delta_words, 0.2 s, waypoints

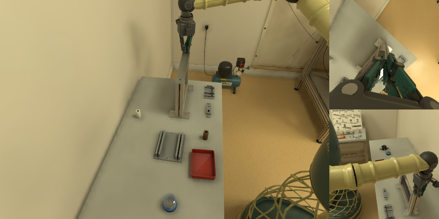R 94 539 1006, 0 100 0, 98 0 22, 8. Base. Camera 799, -2 71 71, 100 3 0

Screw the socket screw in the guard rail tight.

R right 7 down 1 away 1 cw 26 close 8 B500500500
